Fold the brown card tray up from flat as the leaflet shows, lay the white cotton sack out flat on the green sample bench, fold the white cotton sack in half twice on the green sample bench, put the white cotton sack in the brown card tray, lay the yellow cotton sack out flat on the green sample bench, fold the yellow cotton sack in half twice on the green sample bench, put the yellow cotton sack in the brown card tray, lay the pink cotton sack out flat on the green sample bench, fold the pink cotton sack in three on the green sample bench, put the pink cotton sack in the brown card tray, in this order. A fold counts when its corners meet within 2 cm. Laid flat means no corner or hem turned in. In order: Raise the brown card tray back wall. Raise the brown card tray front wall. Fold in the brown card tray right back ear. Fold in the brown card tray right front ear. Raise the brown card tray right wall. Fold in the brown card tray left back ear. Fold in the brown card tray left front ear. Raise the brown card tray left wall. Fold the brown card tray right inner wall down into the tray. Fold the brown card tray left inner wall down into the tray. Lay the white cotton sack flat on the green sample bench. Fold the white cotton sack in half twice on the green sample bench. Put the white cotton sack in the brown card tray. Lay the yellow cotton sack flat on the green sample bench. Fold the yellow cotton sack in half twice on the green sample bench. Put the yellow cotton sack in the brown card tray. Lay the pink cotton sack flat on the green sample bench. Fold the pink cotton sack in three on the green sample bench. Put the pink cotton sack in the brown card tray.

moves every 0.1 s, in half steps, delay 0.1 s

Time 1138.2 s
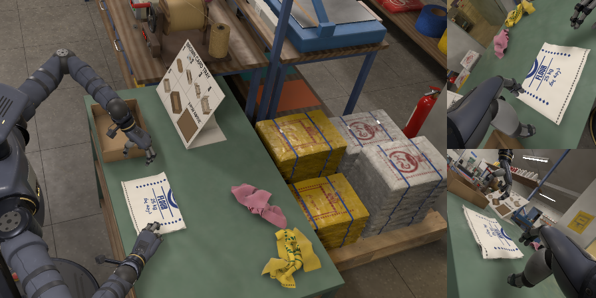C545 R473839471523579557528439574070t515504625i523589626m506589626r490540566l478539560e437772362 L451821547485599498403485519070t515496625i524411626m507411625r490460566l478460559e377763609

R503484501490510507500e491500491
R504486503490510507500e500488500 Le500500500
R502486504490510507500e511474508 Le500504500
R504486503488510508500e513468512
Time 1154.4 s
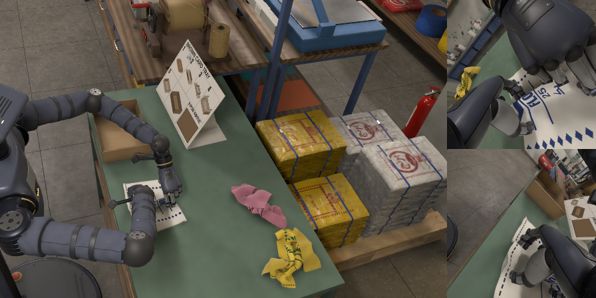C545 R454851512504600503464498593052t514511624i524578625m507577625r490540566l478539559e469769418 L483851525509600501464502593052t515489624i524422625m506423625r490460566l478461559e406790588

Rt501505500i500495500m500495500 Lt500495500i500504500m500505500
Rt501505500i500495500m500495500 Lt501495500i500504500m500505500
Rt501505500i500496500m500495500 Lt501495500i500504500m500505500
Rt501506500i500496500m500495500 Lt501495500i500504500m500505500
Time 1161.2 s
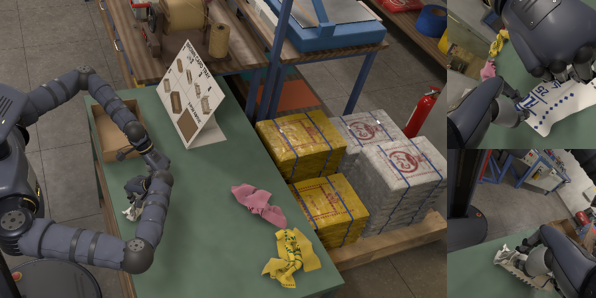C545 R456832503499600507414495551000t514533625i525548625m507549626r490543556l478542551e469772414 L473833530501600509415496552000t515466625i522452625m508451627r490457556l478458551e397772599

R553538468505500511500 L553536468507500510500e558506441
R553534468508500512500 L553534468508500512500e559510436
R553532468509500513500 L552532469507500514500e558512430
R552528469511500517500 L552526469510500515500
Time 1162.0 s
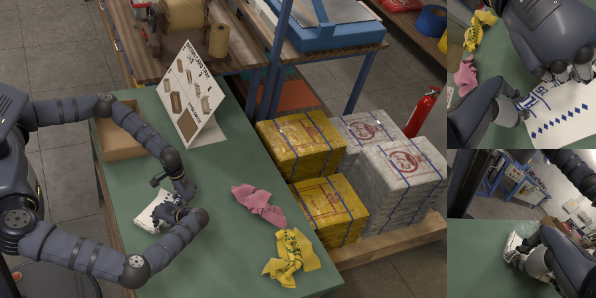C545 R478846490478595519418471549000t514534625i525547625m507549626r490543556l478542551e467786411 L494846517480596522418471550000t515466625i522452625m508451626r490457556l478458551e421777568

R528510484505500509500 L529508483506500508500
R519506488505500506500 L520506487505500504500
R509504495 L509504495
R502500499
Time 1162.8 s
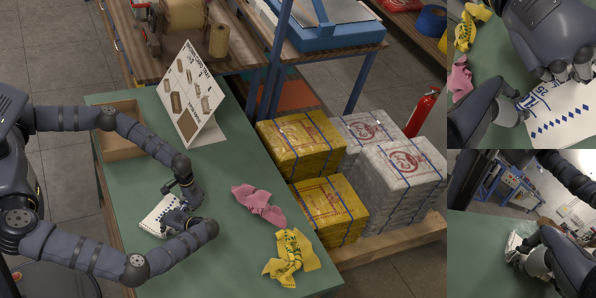C545 R483848487472593523420464548000t514534625i525547625m507549626r490543556l478542551e467790414 L500848514475593526420465548000t515466625i522452625m508451626r490457556l478458551e426780554

Rt502509496i499506501m500504498r500499502l500499501 L500500500t501491497i502494501m499496498r500502502l501501503
Rt501489499i502524502m500522499r500498506l501498505 Lt501511500i502480502m499479500r500502507l501503505
Rt501480500i501526501m499527500r500498508l501498508 Lt500520500i501475501m500473500r500501506l501502507
Rt500477501i500521499m498524500 Lt500523500i500480499m499476499r500501504
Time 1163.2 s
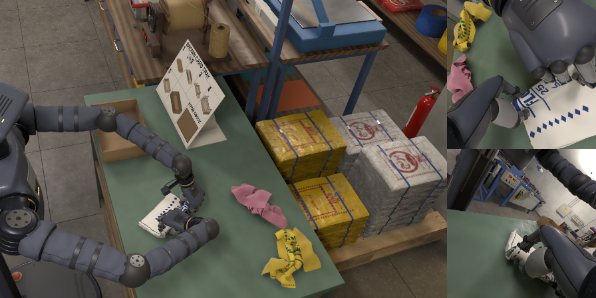C545 R483848487472593523420464548016t515531624i525562627m508562625r490541560l478540554e467790414 L500848514474593526420464548015t515469624i524439627m508438626r490460560l479460555e426780553

Rt500488500i498513498r500499504 Lt500513500i500486499m498487499r500500502l500500504
Ri499506499m499504500r500500502 Lt500504500m498496500r500500502l500500502
Rr500500501 Lr500500502
Lr500500502
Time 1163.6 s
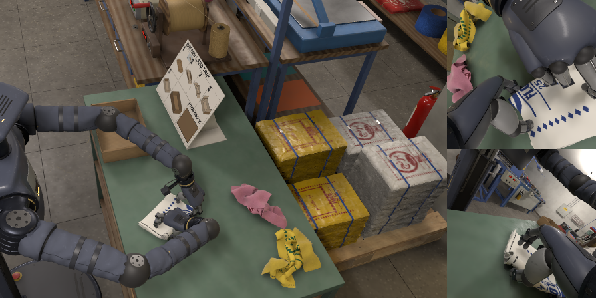C545 R484848487472593523420464548050t515514624i524579625m506580625r490541566l479539559e467790414 L500848514474593526420464548051t515486625i524421626m506420625r490460564l479461560e426780553

Lr500500502
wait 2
R502498499497500499500 L502498499499500498500e501508502
R507496496496500497500 L506496495497500495500e498512505
R514492493496500493500 L513492491495500491500e499514503
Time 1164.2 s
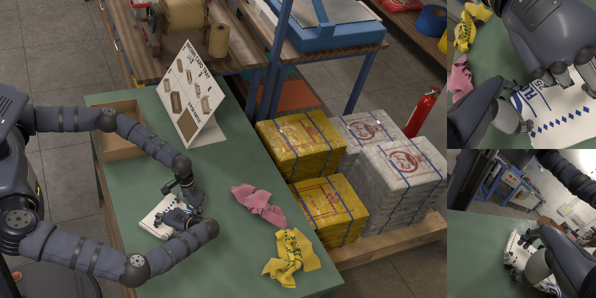C545 R484847486473594522420465548051t515514624i524579625m506579626r490541566l479539559e467790414 L500848513475593526420465549051t515486625i524421626m506420626r490460566l479461560e426780554

R522490486494500488500 L521488489492500488500e500512500
R528488484490500485500 L526488485490500485500
R533486481487500480500 L531488482490500480500
R535484480486500478500 L535484480486500478500
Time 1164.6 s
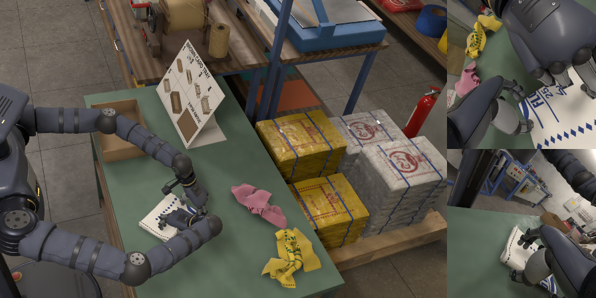C545 R489845483482597517417476550051t515514624i524579625m506579626r490541566l479539559e468787413 L506845510484597520417476550051t515486625i524421626m506420626r490460566l479461560e426783554

R534478478486500476500 L535476480486500476500
R527462482486502478500e501456484 L526462485486500478500
R514442488489506483500e497448477 L512444494488498481500
R500440491492518488500 L496440506492496488500
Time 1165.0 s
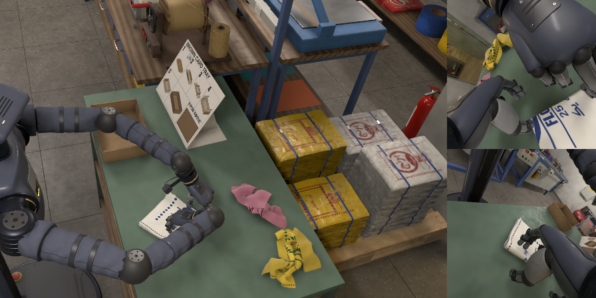C545 R497839479498600507415495552051t515514624i524579625m506579626r490541566l479539559e468779411 L513839506500600510415495552050t515486625i524421626m506420626r490460566l479461560e425783556

R488460490495534496500 L478460518495494496500
R482480487498546501500 L468482525497492499500
R482490487499552503500 L467490528499492503500
R482490487499552503500 L467492528497492504500
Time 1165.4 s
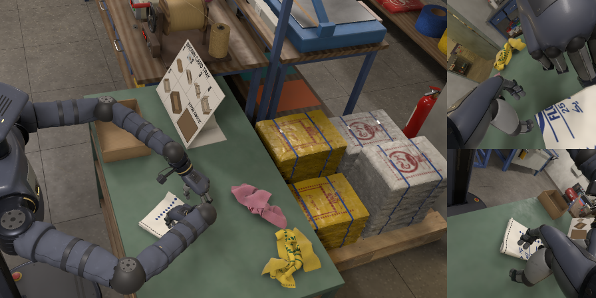C545 R494831476502600503432500574051t515514624i524579625m506579626r490541566l479539559e465773400 L508831510504600507412500547050t515486625i524421626m506421626r490460566l479461560e422779566

R479490486499552503500 L465492529497492504500
R479490486499552503500 L464492530499492503500
R479492486497552504500e470476450 L465492529499492503500e477484539
R481492485497552504500e469470453 L465492529497490504500
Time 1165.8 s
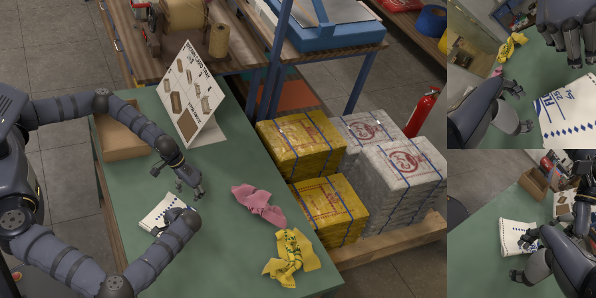C545 R490829473501600501466500594051t515514624i524579625m506579626r490541566l479539559e459772387 L501829516501600505409499542050t515486625i524421626m506421626r490460566l479461560e418778575

R482490487499552503500 L465490529497490504500
R482490487499552503500 L465490529499492503500
R479492486499552503500 L465490529499492503500
R479492486499554503500 L465492529497492504500
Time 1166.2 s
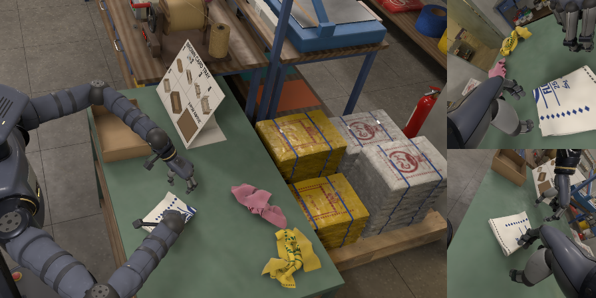C545 R486827470499600499505501600051t515514624i524579625m506579626r490541566l479539559e453767378 L493827523499600504407498536050t515486625i524421626m506421626r490460566l479461560e412775583

R482490487497554504500 L465492529498492505500
R482490487497552504500 L465492529497492504500
R481492485497552504500 L467492528499492503500
R481492485499554503500e486492485 L465492529499492503500
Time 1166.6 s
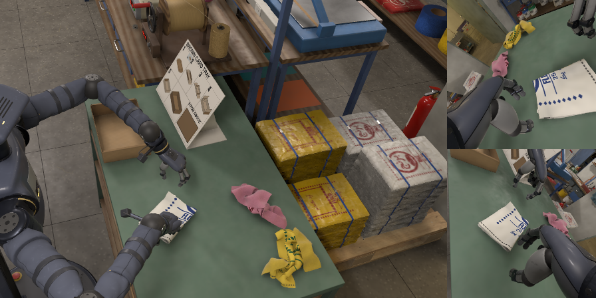C545 R482826467497600499543503590051t515514624i524579625m506579626r490541566l479539559e447765372 L485826529497600502405496530050t515486625i524421626m506421626r490460566l479461560e406774590

R482490487499554503500e490492489 L467490528497492504500
R480492488497552504500e497492499 L465492529497490504500
R481492485497552504500e499492503 L465492529499490503500
R485490488496548502500e505492504 L470490529499492503500
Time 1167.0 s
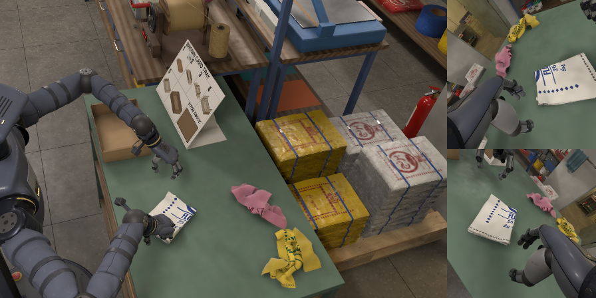C545 R478824464494600499575505566051t515514624i524579625m506579626r490541566l479539559e445763369 L478824535495600501403495523050t515486625i524421626m506421626r490460566l479461560e400773596

R487494491498538501500e507494510 L477494521499494503500
R490496494499524503500e505496506 L484496513
R496498497498512501500
hold
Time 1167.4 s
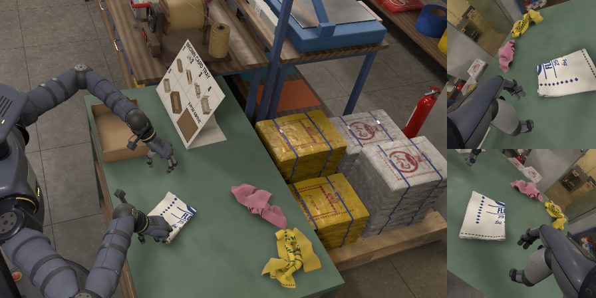C545 R475822462493600500588506547051t515514624i524579625m506579626r490541566l479539559e446762370 L474823539494600500402494519050t515486625i524421626m506421626r490460566l479461560e395772600

R500502500
hold
R502502504503504501500t500498500i500502500m500502500 L507502496498502501500t500502500i500498500m500498500
R507506510505512502500 L522508486495508503500
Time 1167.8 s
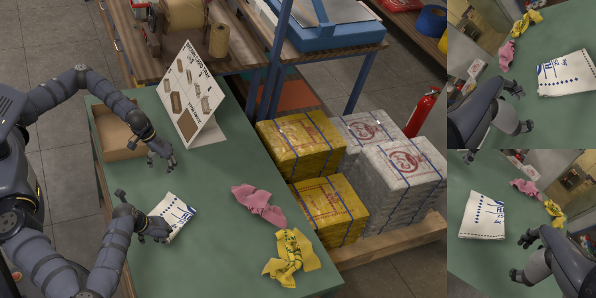C545 R475823462493600500589506545051t515514624i524579625m506579626r490541566l479539559e446762371 L474823539493600500402493520051t515486625i524421626m506420626r490460566l479461560e394772600

R516514519507524501500 L541514475492514502500
R523522528512536501500 L560520463487522502500
R526524534515544499500 L572524457484526504500
R527526536515546499500 L576526455484526504500
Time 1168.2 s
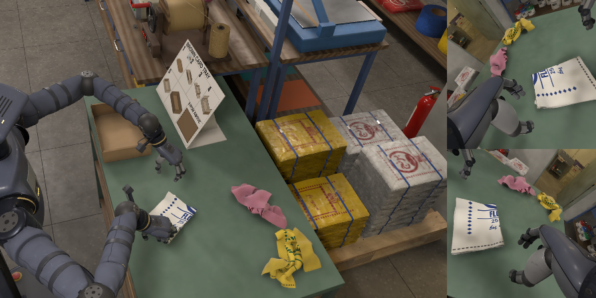C545 R479826467493599509597504526054t515512624i524581625m506581626r490541566l479539559e450763375 L484826532490599493406493533054t515488625i524419626m506419626r490460566l479461560e401775595

R524526535515546499500e538506557 L574526451485526501500
R525526536514548502500 L571526450485528501500
R522532543512546501500 L559532448487530502500
R517542552508542498500 L536544439492532502500
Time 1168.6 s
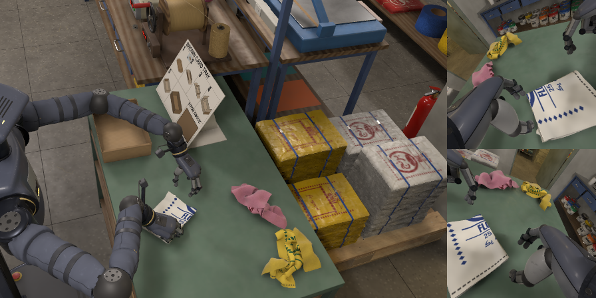C545 R485832475498598521600504491054t515512624i524581625m506581626r490541566l479539559e459764387 L499832521485598485415495552054t515488625i524419626m506419626r490460566l479461560e414783580

R510548551504536498500 L517550442496530500500e533524429
R506548538502524499500 L506548459499522498500e519520450
R502544521500512500500 L502542477501512497500
R499542507 L499542489
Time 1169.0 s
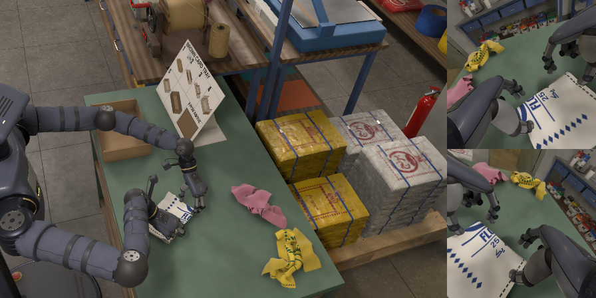C545 R488842485504597523595504469054t515512624i524581625m506581626r490541566l479539559e467770404 L503842511481597485427496568054t515488625i524419626m506419626r490460566l479461560e421789564

R500536500 L499536498
R500528500 L498528501
R500518500e501504506 L500518500
hold
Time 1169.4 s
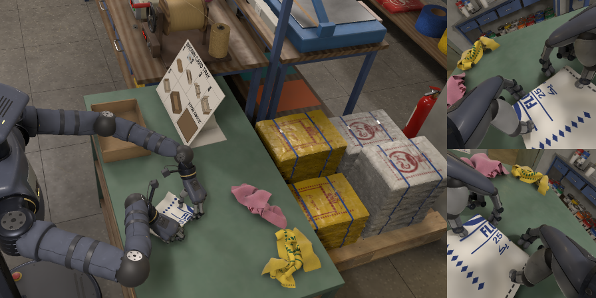C545 R488849485504597523595504468054t515512624i524581625m506581626r490541566l479539559e467775406 L502849510482597485427497568054t515488625i524419626m506419626r490460566l479461560e421794562

hold
hold
Rm501500500
R498500501499500498500 L499502503499500498500
R498502501496500493500 L499504503496500493500
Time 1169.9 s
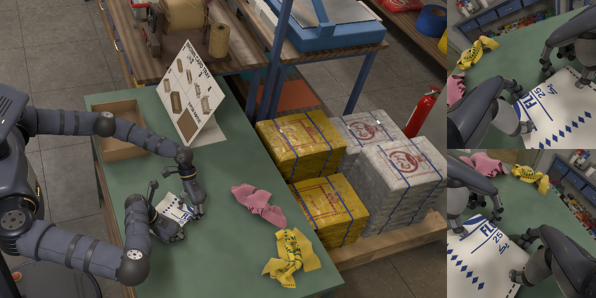C545 R488850485504597523595503468054t515512624i524581625m506581625r490541566l479539559e467775407 L503850510482597485427497568054t515488625i524419626m506419626r490460566l479461560e421794561

R499502503495500491500 L498504501495500491500
R499500503 L498502501
Rm499500500
hold
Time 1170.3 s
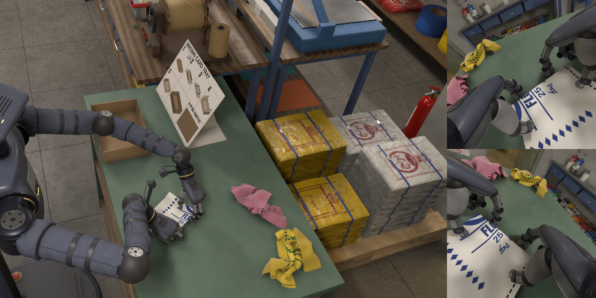C545 R487850485509597521595498468054t515512624i524581625m507581625r490541566l479539559e468775409 L502850510486598483427501568054t516488625i524419626m506419626r490460566l479461560e420796564

hold
Rt499500501
R500502500 Lt499500500
R500504500
